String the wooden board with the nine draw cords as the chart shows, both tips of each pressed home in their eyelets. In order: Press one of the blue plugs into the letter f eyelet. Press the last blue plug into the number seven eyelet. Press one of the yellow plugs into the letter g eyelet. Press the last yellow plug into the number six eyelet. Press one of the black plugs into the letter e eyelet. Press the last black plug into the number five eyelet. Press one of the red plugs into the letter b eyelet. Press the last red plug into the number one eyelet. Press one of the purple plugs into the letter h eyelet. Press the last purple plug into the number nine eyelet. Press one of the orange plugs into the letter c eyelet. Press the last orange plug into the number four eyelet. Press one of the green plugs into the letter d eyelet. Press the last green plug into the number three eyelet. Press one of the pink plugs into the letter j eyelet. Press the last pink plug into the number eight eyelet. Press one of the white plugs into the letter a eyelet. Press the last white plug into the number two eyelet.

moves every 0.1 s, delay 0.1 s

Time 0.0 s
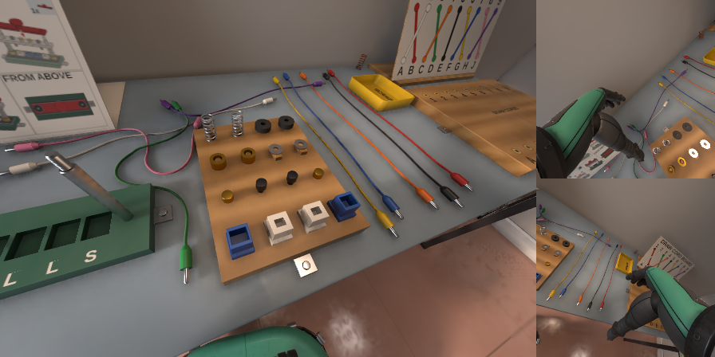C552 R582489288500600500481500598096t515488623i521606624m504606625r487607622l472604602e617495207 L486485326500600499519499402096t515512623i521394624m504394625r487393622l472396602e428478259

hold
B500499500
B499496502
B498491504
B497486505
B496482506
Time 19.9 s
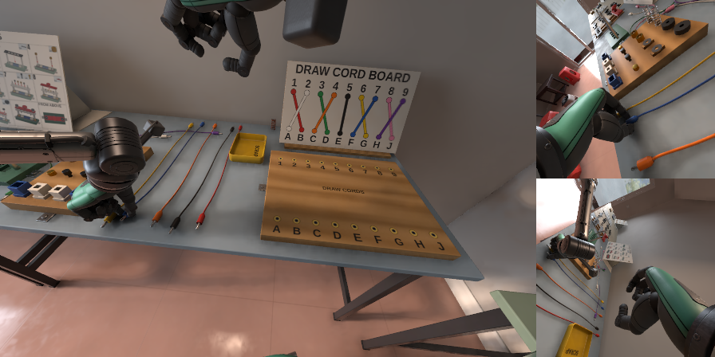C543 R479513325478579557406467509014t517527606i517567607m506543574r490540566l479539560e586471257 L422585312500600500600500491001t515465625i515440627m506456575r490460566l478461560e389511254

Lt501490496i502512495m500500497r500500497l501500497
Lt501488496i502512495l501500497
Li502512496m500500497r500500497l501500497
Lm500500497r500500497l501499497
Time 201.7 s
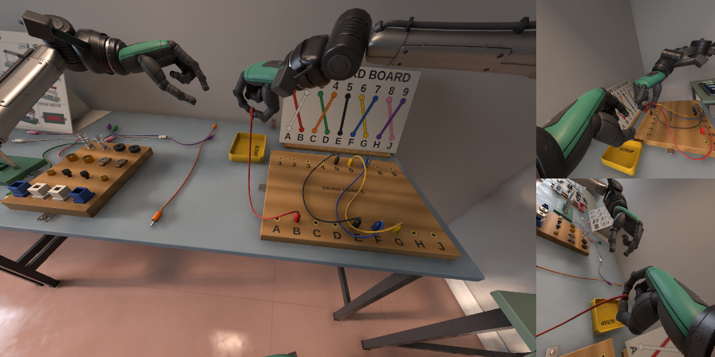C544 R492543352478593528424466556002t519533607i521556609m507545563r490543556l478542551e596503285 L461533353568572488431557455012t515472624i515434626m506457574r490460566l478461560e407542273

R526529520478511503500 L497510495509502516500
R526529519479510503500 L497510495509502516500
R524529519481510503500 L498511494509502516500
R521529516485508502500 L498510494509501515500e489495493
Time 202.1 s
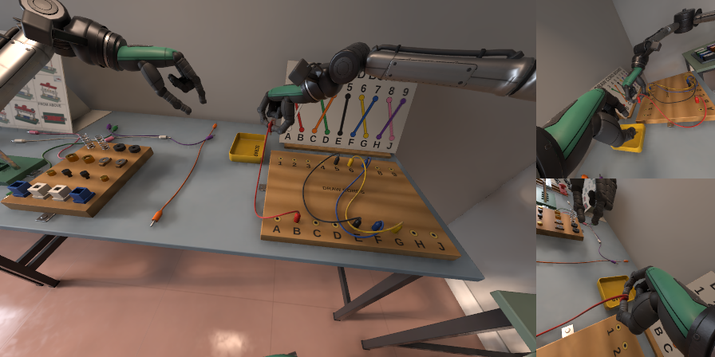C544 R503556360476597500436484575002t519533607i521556609m507545563r490543556l478542551e595509288 L459539351548587497418545465012t515472624i515434626m506457574r490460566l478461560e403539271

R517528512490505501500i500488492 L497509495508501513500e490495494
R513526509495503500500 L498506496506501509500
R510524507 L499504498504501506500
R507519504500500500500t501506496i503489493
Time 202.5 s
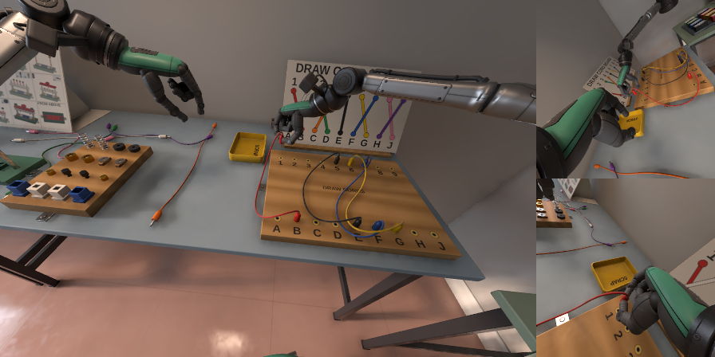C544 R510568365473595486443496582002t519533607i518556609m507545563r490543556l478542551e595515290 L457543349531595507410532471012t515472624i515434626m506457574r490460566l478461560e400538268

R505513502e498500502 L500500499
R502506502
hold
hold
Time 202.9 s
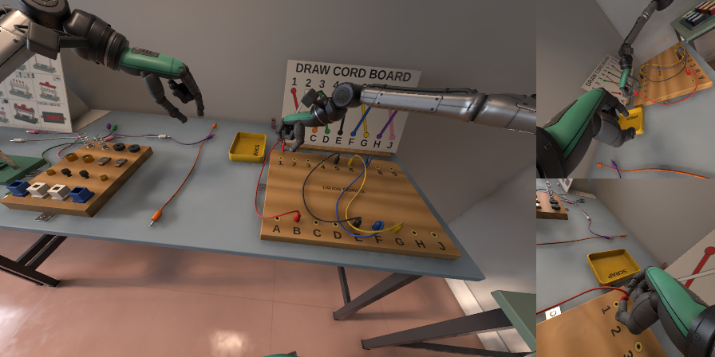C544 R513574367473595485443497582002t521533607i518556609m507545563r490543556l478542551e594516291 L457544349529595509409530472012t515472624i515434626m506457574r490460566l478461560e399538268

hold
Rt498506497
hold
hold
hold
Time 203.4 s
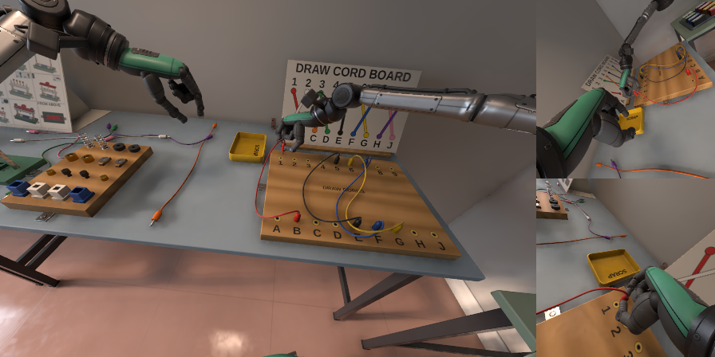C544 R512574367473595486443497582002t520533607i519556609m507545563r490543556l478542551e594516291 L457544349529595508409530472012t515472624i515434626m506457574r490460566l478461560e399538268

R499500498501500500500t500507496i503487492
R497501496502500501500t499508496i503487491
R497502497
R498503498501500501500
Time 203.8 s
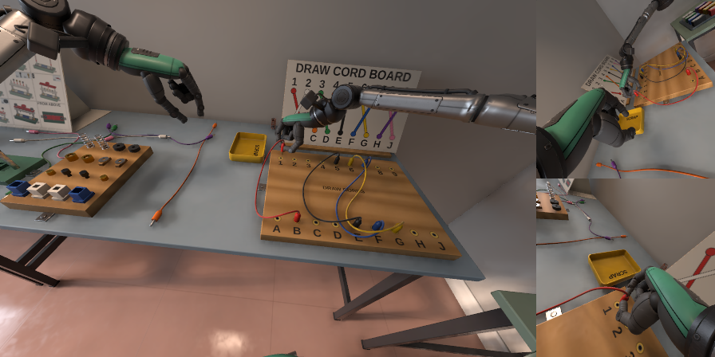C544 R512575366473595487443495582002t519533607i518556609m507545563r490543556l478542551e595516291 L457544349529595508409530472012t515472624i515434626m506457574r490460566l478461560e399538268

R499504498
R500505499
R501504500
R500504500
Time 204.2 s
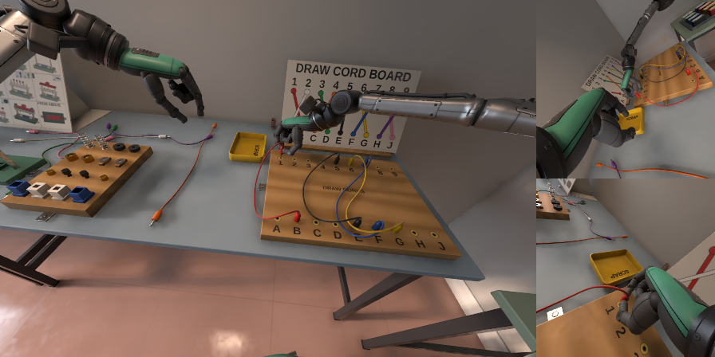C544 R511577365472595488443494582002t519533607i518556609m507545563r490543556l478542551e595516290 L457544349529595508409530472012t515472624i515434626m506457574r490460566l478461560e399538268

R500504500
R500503500
hold
hold
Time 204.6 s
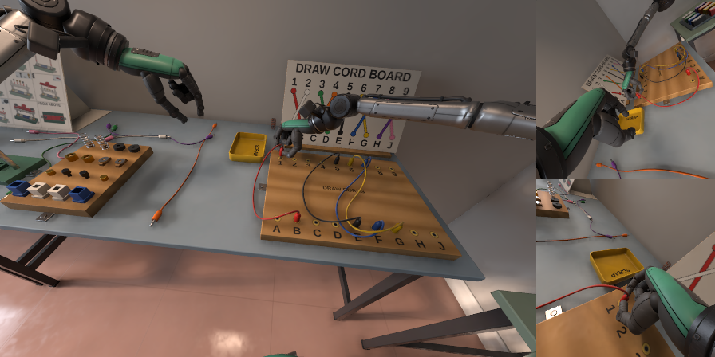C544 R511578365472595488443494582002t519533607i518556609m507545563r490543556l478542551e595517291 L457544349529595508409530472012t515472624i515434626m506457574r490460566l478461560e399538268

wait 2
R500502500t499513492i504482487
R500504500t500517490i505479484
R500506499t500517489i505479483
R501509500
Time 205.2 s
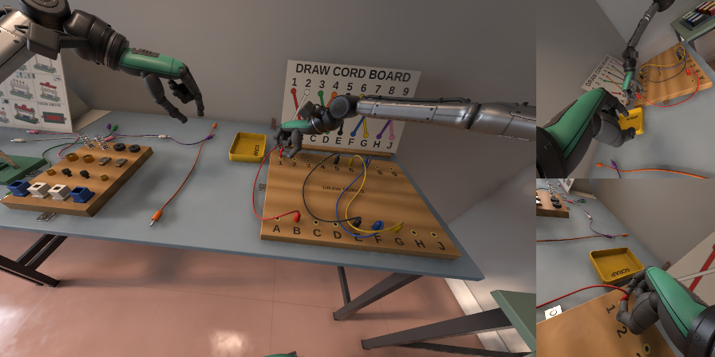C544 R511579366472595488443493582002t519533607i519556609m507545563r490543556l478542551e595517291 L457543349529595508409530472012t515472624i515434626m506457574r490460566l478461560e399538268

R501511500
R500511499
R500511500e496497502
R501511500
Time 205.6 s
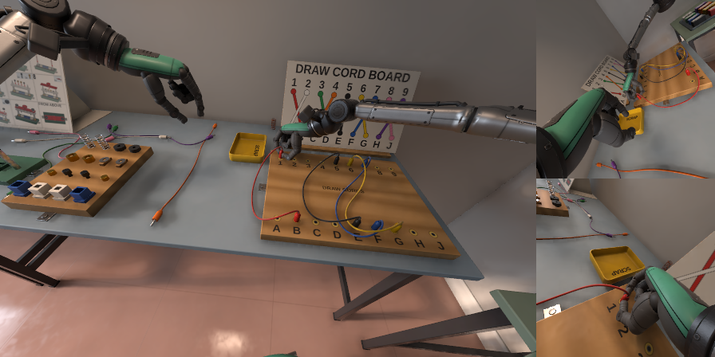C543 R511581366471595488443493582002t519533606i519556609m507545563r490543556l478542551e595518292 L457544349529595509409530472012t515472624i515434626m506457574r490460566l478461560e399538268

hold
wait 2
R501505500t500513494i504483489
R501504500t500505498i501494497
R501502500t500499500i500501500
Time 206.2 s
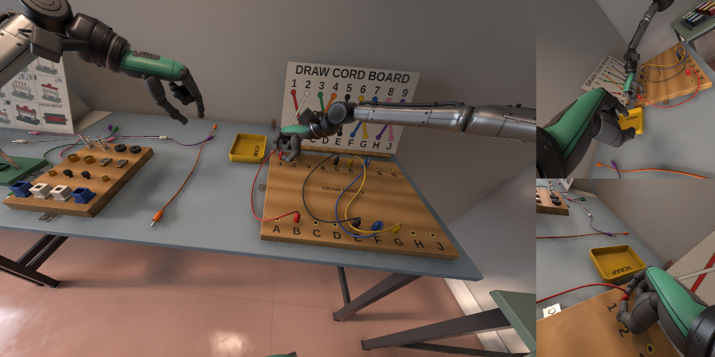C543 R511582366472595488443493582002t519533607i518556609m507545563r490543556l478542551e594517292 L457544349529595508409530472012t515472624i515434626m506457574r490460566l478461560e399538268

R501501500t500498500
R501500500t500497501i500502500
R501499500t500497501i500502500
R502496501t499495501i499507500m500499502r500499501l500499501
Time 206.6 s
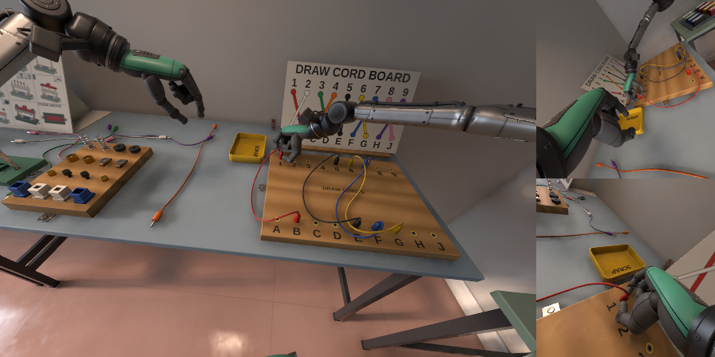C543 R511582366472595488443494582006t519531607i518558609m507545563r490543556l478542551e594517291 L457544349529595508409530472012t515472624i515434626m506457574r490460566l478461560e399538268

R504493502t499494500i499509499m500499505r500500503
R507488505t499497499m500498507r500499504l500499504
R510482507t499500499m500499507r500499503
R511475504m500500506r500497504l501499506
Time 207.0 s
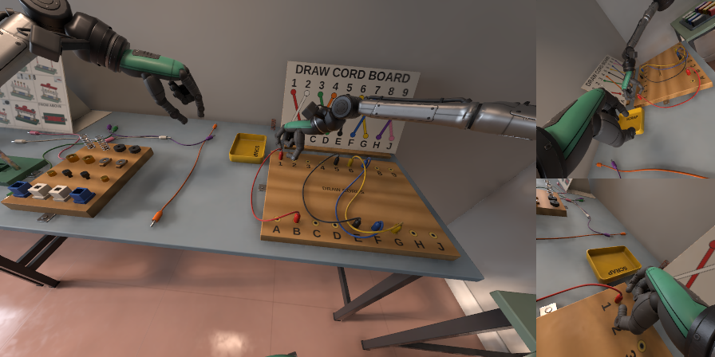C543 R514578367472595488443494582015t518525607i517567608m507543569r490542559l478540553e595517291 L457544349529595508409530472012t515472624i515434626m506457574r490460566l478461560e399538268

R510470498r500498504
R507467488t500501500r500498503l501499504
R503466478r500500502
R500466469r500500502
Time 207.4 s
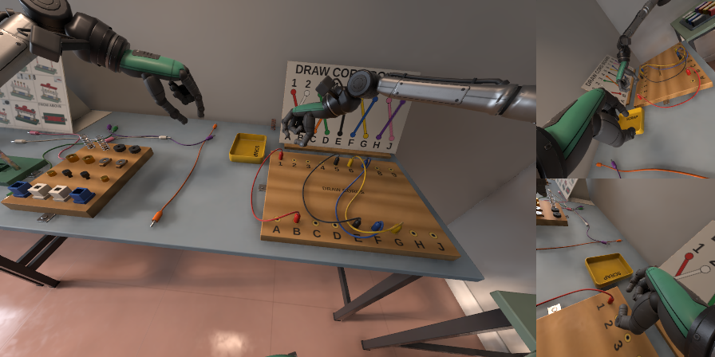C543 R518565365472595488443493582014t517527607i517568608m507543574r490539564l479539559e598513287 L457544349529595508409530472012t515472624i515434626m506457574r490460566l478461560e399538268

R498466464
R497468465r500501501
R498472468
R498480476
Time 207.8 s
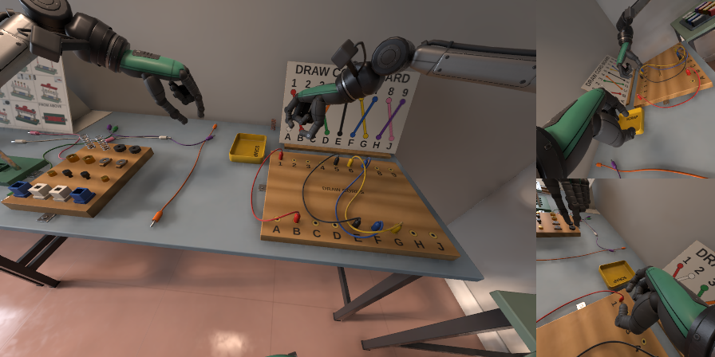C543 R517551350472595489443493582013t517527607i517568608m507543574r490540566l479539560e605508279 L457544349529595508409530472012t515472624i515434626m506457574r490460566l478461560e399538268

R498487485
R499494493m500500501
hold
hold
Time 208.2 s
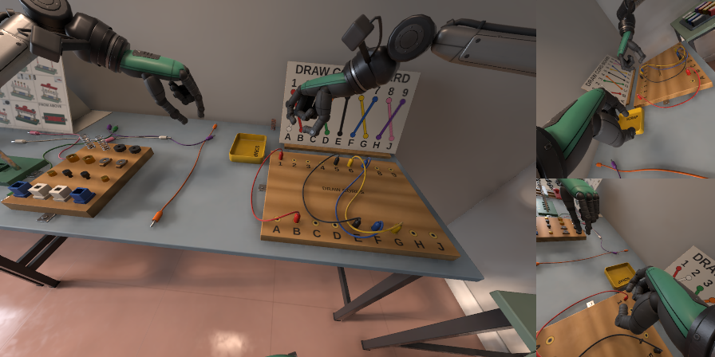C543 R516546344472595488443494582013t517527607i517568608m507543574r490540566l479539560e608507275 L457544349529595508409530472012t515472624i515434626m506457574r490460566l478461560e399538268

hold
B502500496
B508502484
B516504468
B523506455
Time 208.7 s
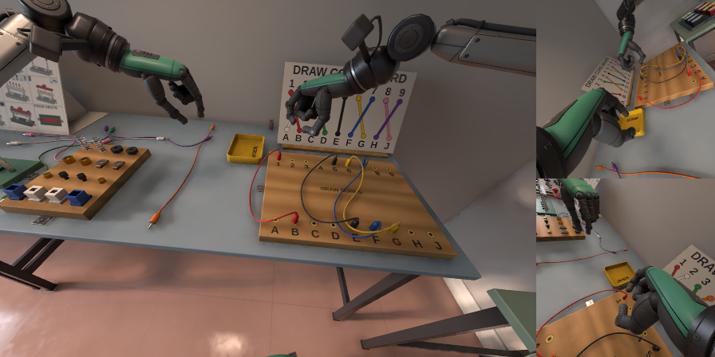C543 R516546345472595488443494582013t517527607i517568608m507543575r490540566l479539560e608507276 L457544349529595509409530472012t515472624i515434626m506457574r490460566l478461560e399538269

B526507447
B527507445
B525506450
B520505460
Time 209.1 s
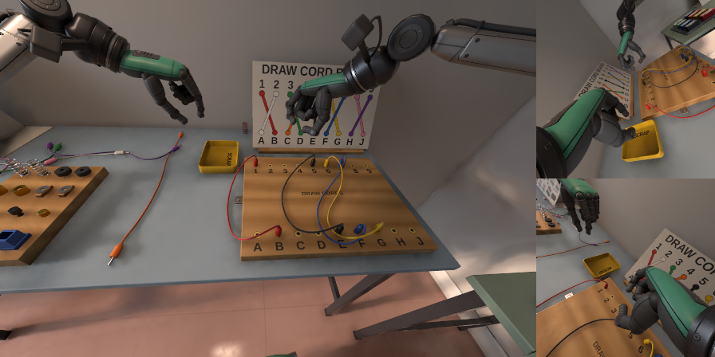C544 R516547344472595488443494582013t517527607i517568608m507543575r490540566l479539560e608507274 L457544349529595508409530472012t515472624i515434626m506457574r490460566l478461560e400538268

B512503475
hold
hold
hold
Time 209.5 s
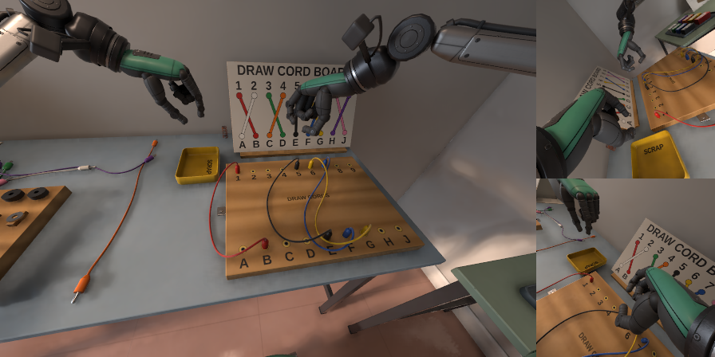C544 R516547344472595487443494582013t517527607i517568608m507543575r490540566l479539560e608507274 L457544349529595508409530472012t515472624i515434626m506457574r490460566l478461560e399538267

hold
hold
L498500501499496501500
L495500500498492501500
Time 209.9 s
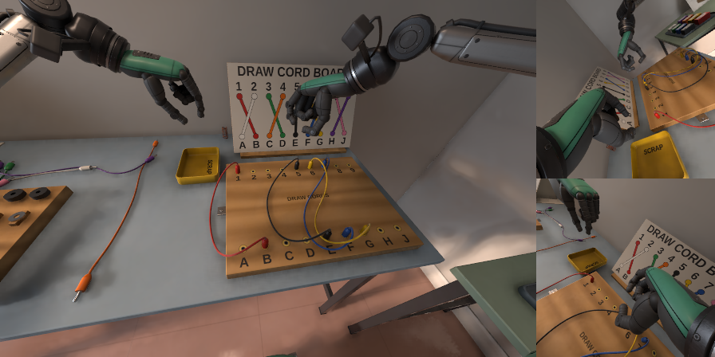C543 R516547344472595488443494582013t517527607i517568608m507543575r490540566l479539560e608507275 L457544349529595508409530472012t515472624i515434626m506457574r490460566l478461560e399538268

L490501501497486502500
L486503503496480503500
L484504504495476504500
L483504504495473505500
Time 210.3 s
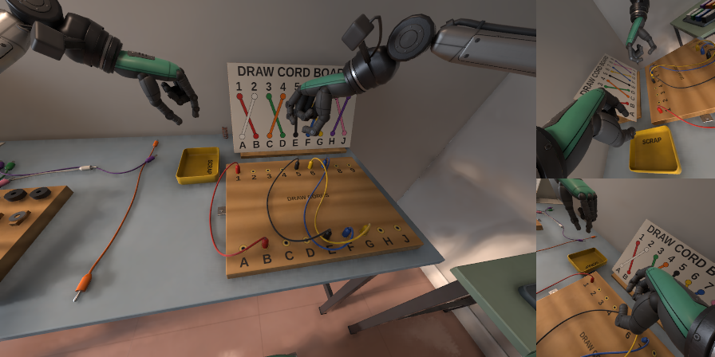C543 R516546345472595488443494582013t517527607i517568608m507543575r490540566l479539560e608507275 L453545350524597509416525452012t515472624i515434626m506457574r490460566l478461560e395538264

L482504505495472505500
L482504505495472504500e491489491
L482504505494472504500e494488494
L482504505494472505500e497488497
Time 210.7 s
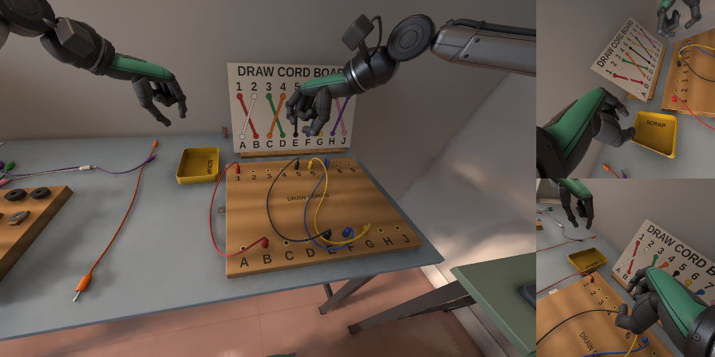C543 R516547345472595488443494582013t517527607i517568608m507543575r490540566l479539560e608507275 L444547352513599509441515421012t515472624i515434626m506457574r490460566l478461560e390535260

L482505505494473505500
R500499500 L482504505495473504500
L482506505496472504500
L482507505496472503500
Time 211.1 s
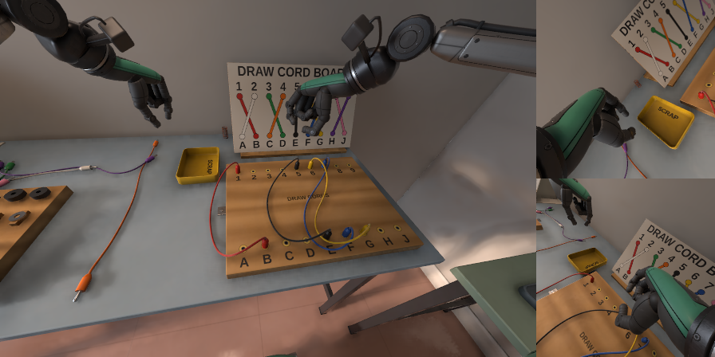C543 R516546345472595488443494582013t517527607i517568608m507543575r490540566l479539560e608507275 L436550354504600503478504403012t515472624i515434626m506457574r490460566l478461560e390530259

L482509505497472502500
L481511505499472501500
L481513505500472500500e504498504
L481513505500472500500
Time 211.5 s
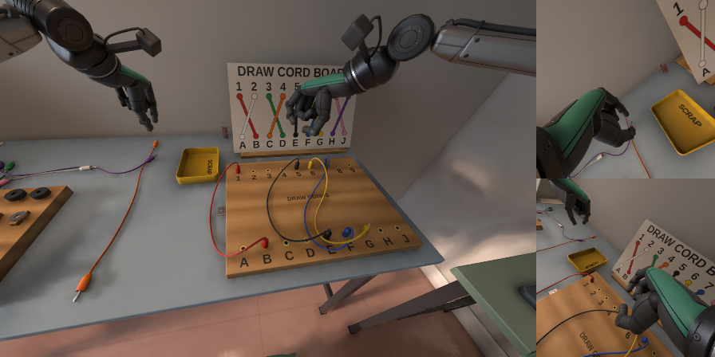C543 R516546345472595488443494582013t517527607i517568608m507543575r490540566l479539560e608507275 L427554356500600500520500402012t515472624i515434626m506457574r490460566l478461560e391529261

L481512505500472500500
L481513505499472500500
L481513505499472500500
L481513504500472501500
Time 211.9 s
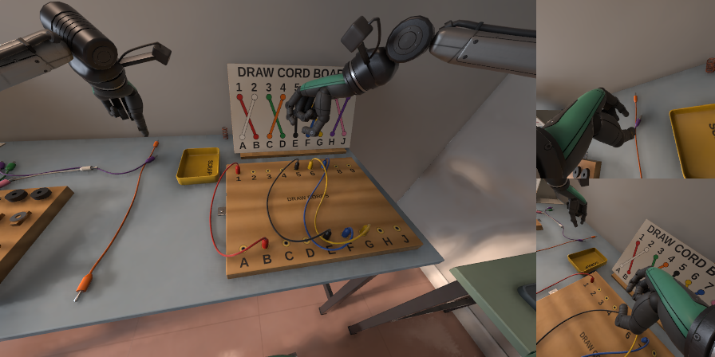C543 R516547345472595488443494582013t517527607i517568608m507543575r490540566l479539560e608507275 L419559359501600500559499419012t515472624i515434626m506457574r490460566l478461560e395530264

L482514504500473501500
L483514504500476500500e513500511
L487515503500481500500
L491515502500486500500
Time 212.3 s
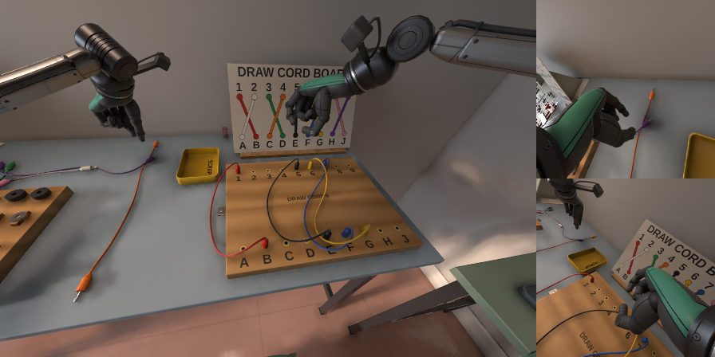C543 R516547345472595488443494582013t517527607i517568608m507543575r490540566l479539560e608507275 L411566361500600500586500449012t515472624i515434626m506457574r490460566l478461560e400530269

L495514501500492500500
L498510501
hold
L500501500
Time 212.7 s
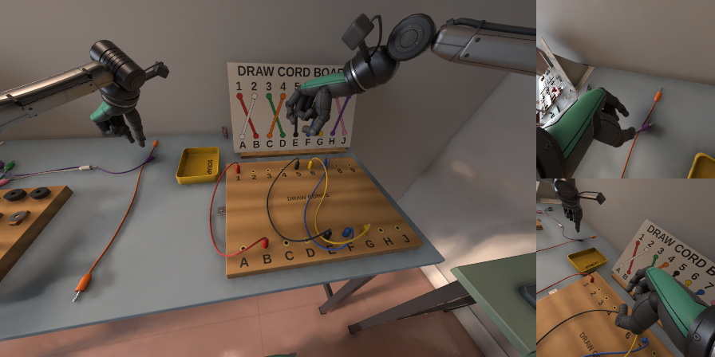C543 R516546345472595488443494582013t517527607i517568608m507543575r490540566l479539560e608507275 L408571361501600500592500461012t515472624i515434626m506457574r490460566l478461560e403532271

hold
L500500499
hold
L500500500500499501500
L503505500501500503500
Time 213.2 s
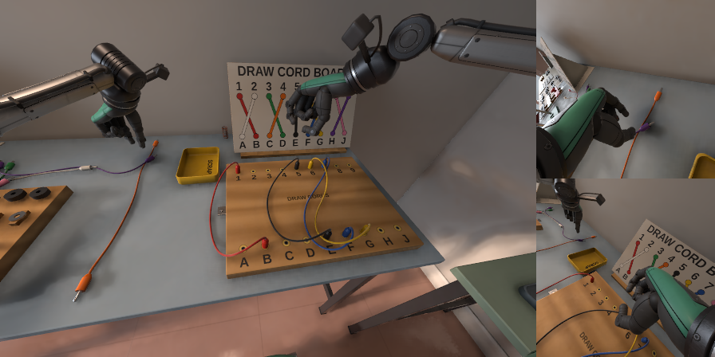C543 R516546345472595488443494582013t517527607i517568608m507543575r490540566l479539560e608507275 L408572361500600500592500461012t515472624i515434626m506457574r490460566l478461560e402532271

L507511500502500506500
L509518501504500508500
L511521502505500510500
L509520501503500508500
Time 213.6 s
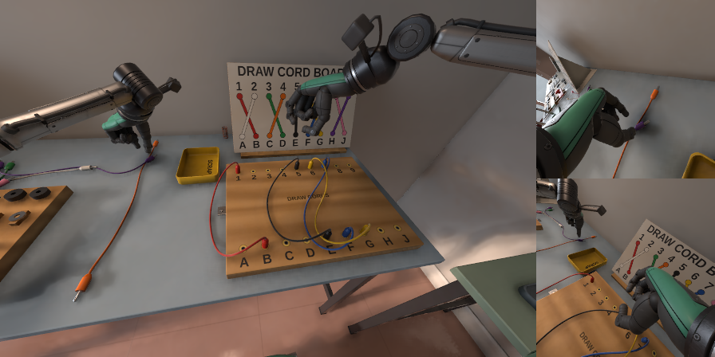C543 R516546345472595488443494582013t517527607i517568608m507543575r490540566l479539560e608507275 L410577362490599504591511461012t515472624i515434626m506457574r490460566l478461560e403535271

L506517500502500505500
L503513499
L503510498
L504504498499500497500
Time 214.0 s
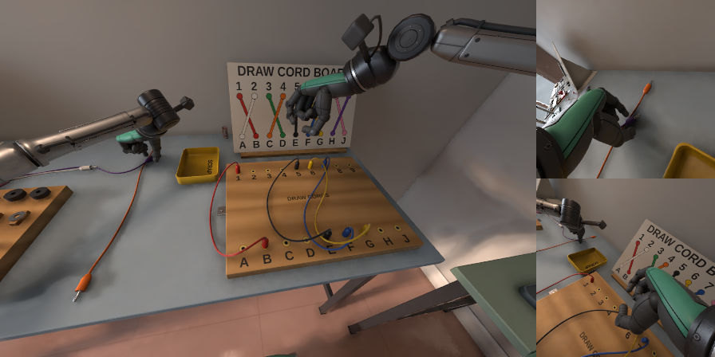C543 R516546345472595488443494582013t517527607i517568608m507543575r490540566l479539560e608507275 L413584362484598507591518461012t515472624i515434626m506457574r490460566l478461560e405539272

L505501498497500493500e500496500
L505499498495500490500
L504497500495500489500
L502493504497500492500
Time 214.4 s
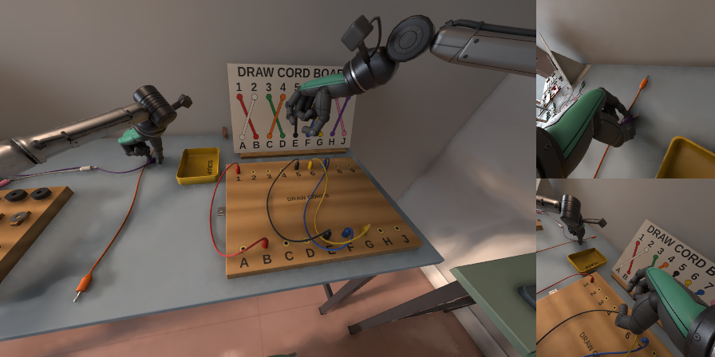C543 R516547345472595488443494582013t517527607i517568608m507543575r490540566l479539560e608507275 L415585361495600502592506461012t515472624i515434626m506457574r490460566l478461560e405538272

L500488508
L500488507500500499500
L499491505
L499495503
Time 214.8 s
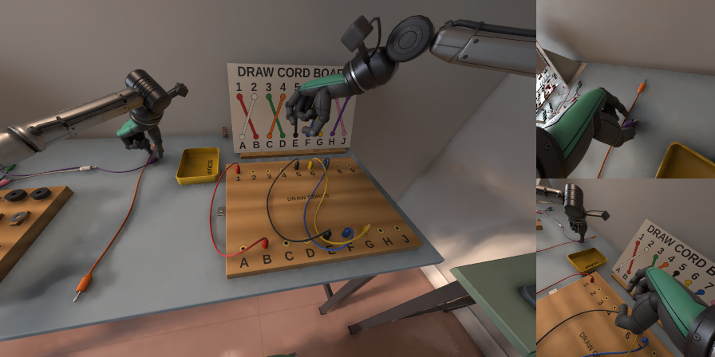C543 R516547345472595488443494582013t517527607i517568608m507543575r490540566l479539560e608507275 L415581364500600500592500461012t515472624i515434626m506457574r490460566l478461560e407536274

hold
hold
hold
L498502499500503500500
L497504498500506500500
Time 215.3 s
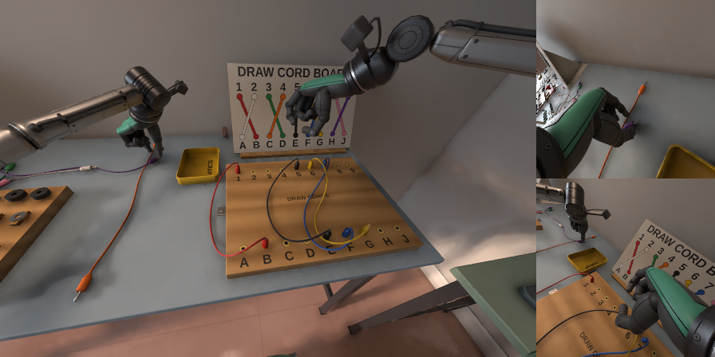C543 R516547345472595488443494582013t517527607i517568608m507543575r490540566l479539560e608507275 L415581364500600500592500460012t515472624i515434626m506457574r490460566l478461560e408536274

L496507497500507500500
L496509497500507500500
L497510498500505500500
L499510500
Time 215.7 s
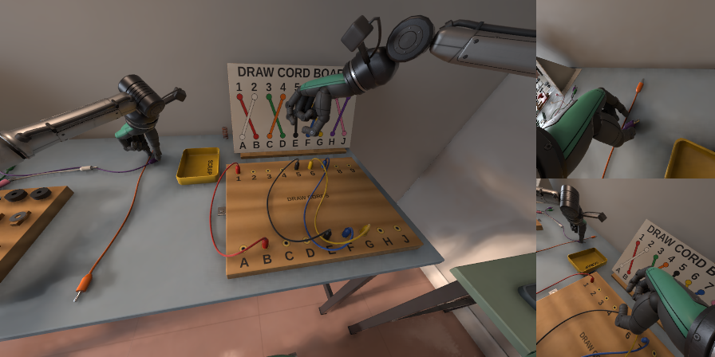C543 R516547345472595488443494582013t517527607i517568608m507543575r490540566l479539560e608507275 L414584363500600500587500451012t515472624i515434626m506457574r490460566l478461560e404538272

L500508500
L500505500
L500503499
hold
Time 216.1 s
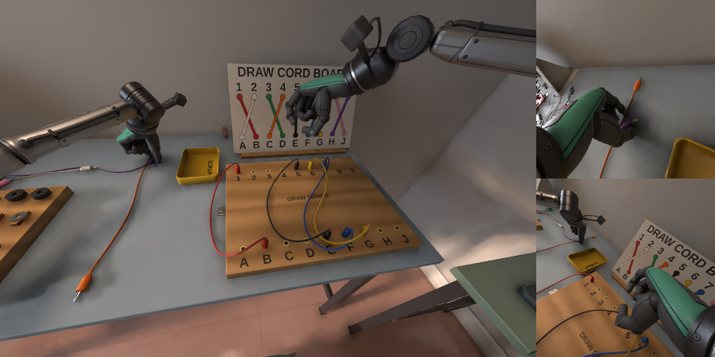C543 R516547345472595488443494582013t517527607i517568608m507543575r490540566l479539560e608507275 L413587364500600500587500451012t515473624i515434626m506457574r490460566l478461560e403539271

Li500501500
Lt500497500i500504500
Lt500495500i500506500
Lt500495500
Lt500495500i501508500
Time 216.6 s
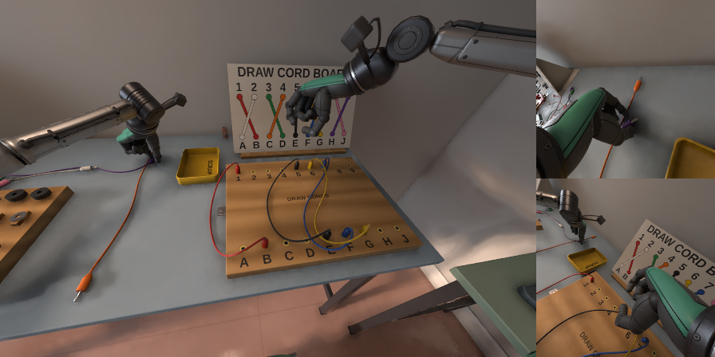C543 R516547345472595488443494582013t517527607i517568608m507543575r490540566l479539560e608507275 L413586364500600501587501451007t515469624i515436626m506456574r490460566l478461560e403539271

Lt500496500i501508500
Lt500496500i501509499
Lt499495500i501510499
Lt500497499i501508498
